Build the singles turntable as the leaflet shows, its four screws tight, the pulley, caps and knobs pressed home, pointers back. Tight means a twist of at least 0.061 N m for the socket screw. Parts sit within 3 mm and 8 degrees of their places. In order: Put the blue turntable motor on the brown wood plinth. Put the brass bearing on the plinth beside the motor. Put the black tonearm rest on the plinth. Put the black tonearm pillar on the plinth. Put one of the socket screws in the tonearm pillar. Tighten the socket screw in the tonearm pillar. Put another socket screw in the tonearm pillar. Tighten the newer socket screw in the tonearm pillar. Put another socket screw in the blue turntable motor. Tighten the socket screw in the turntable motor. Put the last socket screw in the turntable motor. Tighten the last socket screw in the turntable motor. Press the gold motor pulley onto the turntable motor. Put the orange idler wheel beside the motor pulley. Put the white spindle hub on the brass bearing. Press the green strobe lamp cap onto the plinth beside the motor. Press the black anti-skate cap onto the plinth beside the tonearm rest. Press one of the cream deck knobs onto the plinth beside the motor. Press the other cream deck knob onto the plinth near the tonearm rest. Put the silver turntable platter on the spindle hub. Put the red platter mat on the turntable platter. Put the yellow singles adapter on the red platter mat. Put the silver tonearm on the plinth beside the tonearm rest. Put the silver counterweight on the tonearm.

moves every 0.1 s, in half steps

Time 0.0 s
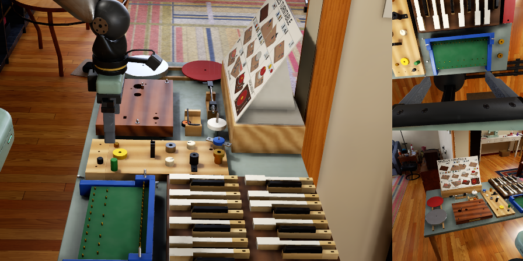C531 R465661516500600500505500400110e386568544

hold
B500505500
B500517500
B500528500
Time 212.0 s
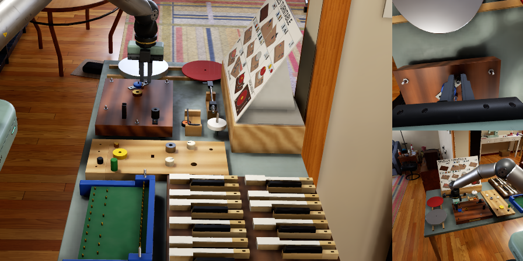C531 R469716682500600500600500503012e418611622

hold
hold
R504500499500550500488
R506500497500598500500
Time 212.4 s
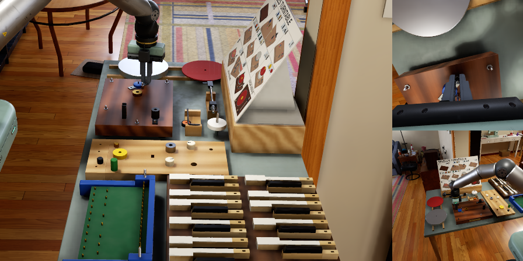C531 R470716681500600500597500477007e418612623

R506500497500616500500
R507498496500616500500
R506498494500616500500
R504498493499616499500
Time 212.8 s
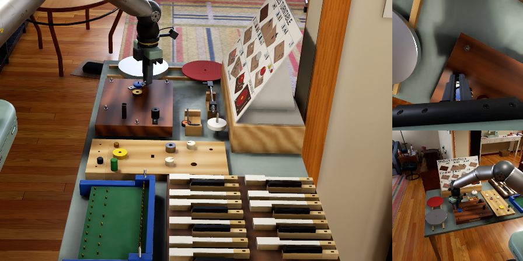C531 R471716680499600500544501410007e413612627

R503500491499618499500
R503500491500608500500
R503500494500566500500
R503500497500524500500
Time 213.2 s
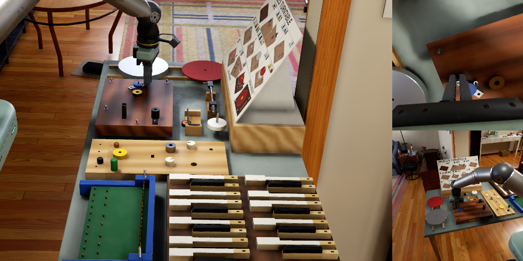C531 R471716679499600501484500401007e409613630

R501500499
hold
R501500499499490499514
R501500501499448499506e506502497
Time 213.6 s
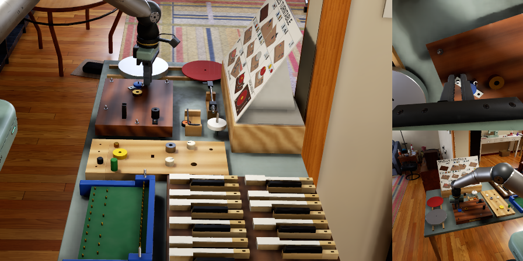C531 R471716679500600500489500401021e409613630

R501500504500406500500
R497500506500388500500
R496498507500382500500
R494500509500382500500
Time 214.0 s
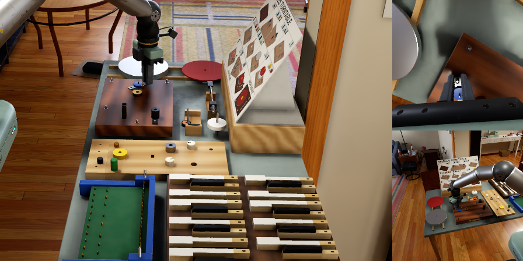C531 R471716681500600500568500426013e414612627

R494500506500384500500
R493500504500384500500
R493498501500392500500
R496500501500432500500
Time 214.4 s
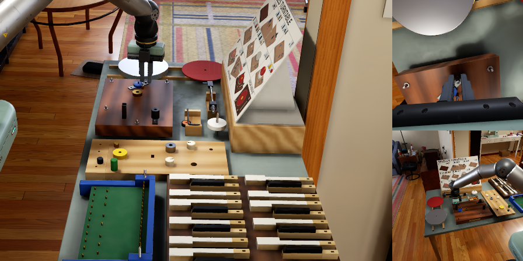C531 R469716681500600500600500499013e419612622

hold
hold
R500500500500500500500
hold
R501500499500508500487e493500507
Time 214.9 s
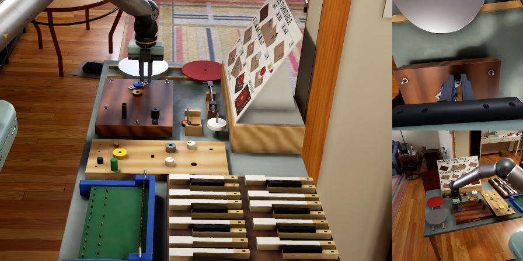C531 R469716681500600500600500503013e419612621

R504500499500550500500
R504500499500594500500
R506500497500614500500
R506500497500616500500
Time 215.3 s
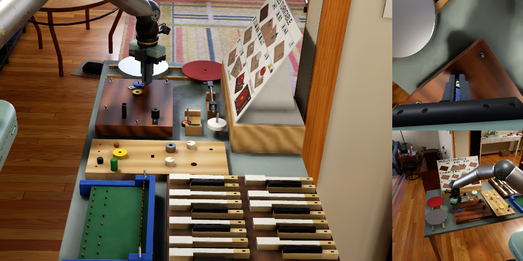C531 R470716681500600500578500438007e415612625

R506502494500616500500
R504502493500616500500
R503502491500616500500
R501502493499608499500
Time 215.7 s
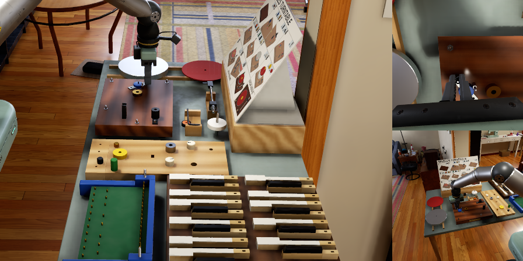C531 R471716679499600501502501400007e411613629

R500500494497568500500
R500500497500524500500
hold
hold
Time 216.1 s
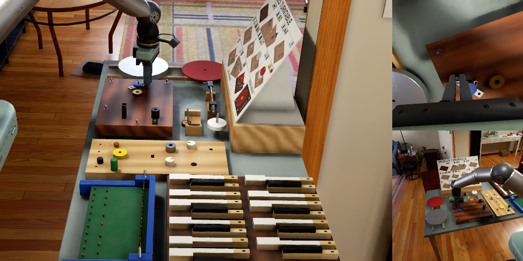C531 R471716679500600501482501402007e409613630

R501500499499498501514
R501500499499498501506
R500500500500500500500
hold
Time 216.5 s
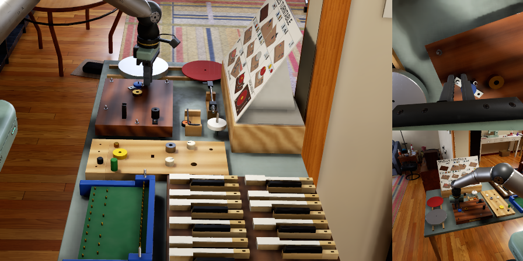C531 R471716679499600500482500402013e409613630

R499500501500494500500
R499502501500462500500
R496502504500430500500e507498493
R496500504500416500500
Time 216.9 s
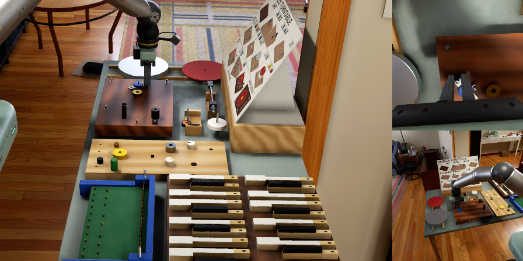C531 R471716679499600500517500402013e410613629

R497500506500412500500
R500500503500414500500
R500500503500420500500
R501500501500450500500
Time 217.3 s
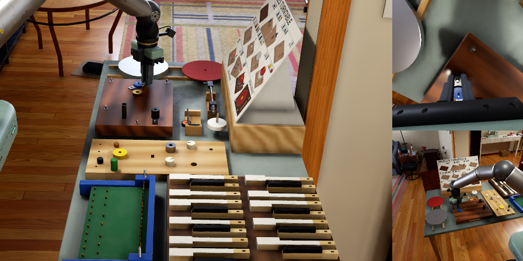C531 R470716680499600499571500429013e414612626

hold
R497500500500498500500
hold
R500500500500500500487
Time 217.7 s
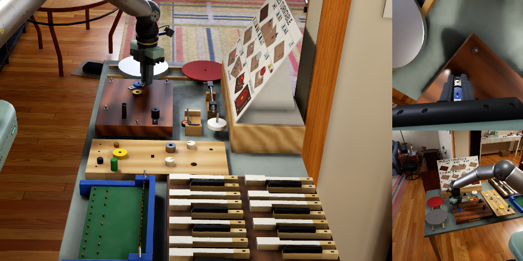C531 R470716680499600499573500432013e414612626

hold
hold
hold
R501500499500504500500
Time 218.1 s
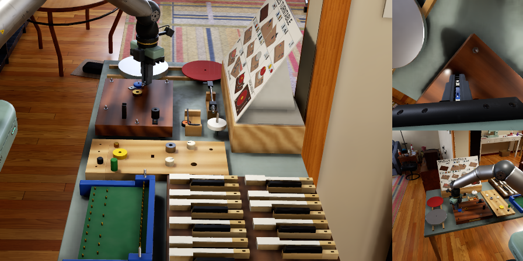C531 R470716680499600499573500431007e414612626

R501500499500524500500
R501500499500544500500
R500500497500552500500
R500500497500552500500
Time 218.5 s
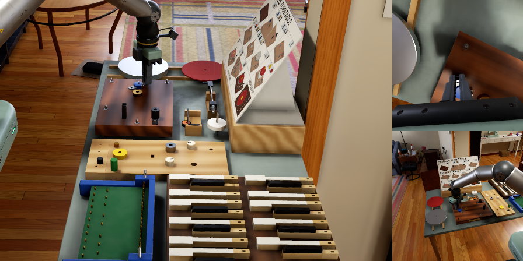C531 R470716680499600500547500412007e413612627

R500500497499552499500
R500500497499550499500
R500500497500532500500
hold
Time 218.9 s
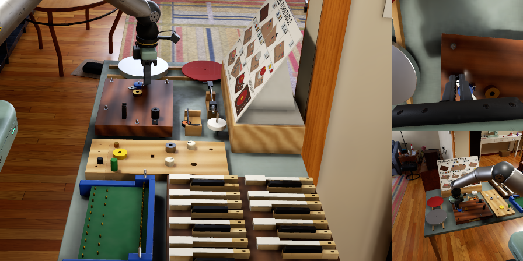C531 R470716680500600500520500402007e411612629

hold
R500500500500500500514
R500500500500500500506
hold
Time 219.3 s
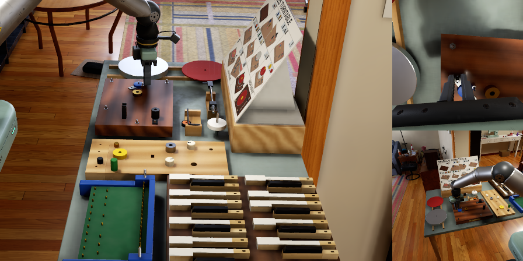C531 R471716680500600500520500402013e411612629

R500500500
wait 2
R499500501500466500500
R499500501500432500500
R500500503500420500500
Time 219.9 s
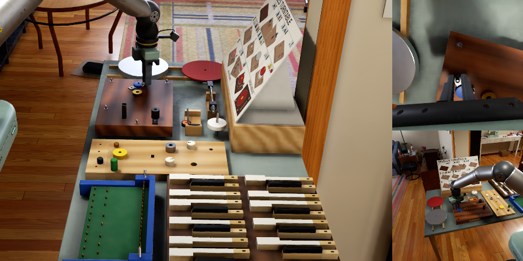C531 R470716680500600500544500410013e413612627

R497500503500426500500e511500494
R497500503500454500500
R500500500500484500500
hold
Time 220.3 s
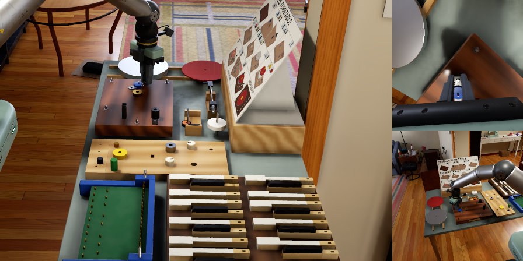C531 R470716680500600500573500432013e414612626

hold
R499500501500502500487
hold
R500500500500500500500
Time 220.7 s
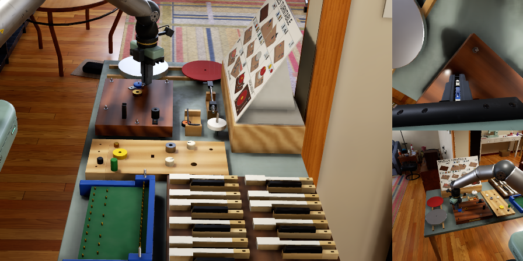C531 R470716680500600500573500431007e414612626

hold
R500500500500504500500
R500500500500522500500
R501500499500542500500
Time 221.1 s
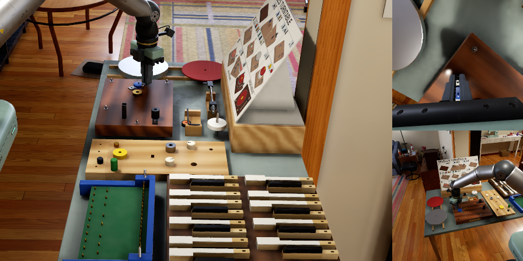C531 R470716680500600500568500426007e414612626

R501500499500552500500
R501500499500554500500
R501500499500554500500
R501500499500550500500
